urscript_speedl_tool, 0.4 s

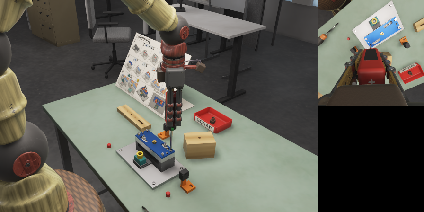R 41 515 809, 0 100 0, -11 0 99, 41. Camera 735, 0 51 86, 100 0 0

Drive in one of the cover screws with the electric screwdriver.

speedl(in_tool([0.000, -0.001, 0.003, 0.00, 0.00, 0.00]), a=5)
rq_move(195)
